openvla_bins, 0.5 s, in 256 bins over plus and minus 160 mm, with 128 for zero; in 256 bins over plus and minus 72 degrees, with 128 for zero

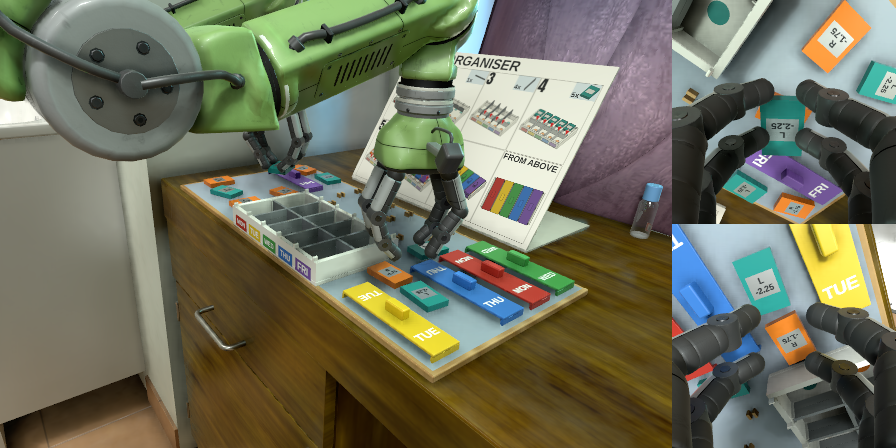R 85 20 558, -4 92 40, -98 5 -21, 28, tips 18 -22 146, 18 22 146, -18 22 147, -18 -22 147. L -100 -110 820, -4 92 40, -96 -14 23, 13, tips 19 15 147, 18 -14 147, -18 -18 148, -18 16 147. Base. Camera 309, 4 -92 -39

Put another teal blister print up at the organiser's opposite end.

147 143 111 129 105 119 56 128 128 128 128 128 128 128 128 128 128 128 128 145 158 79 125 182 150 26 128 128 128 128 128 128 128 130 127 128 126 127 128 128 128
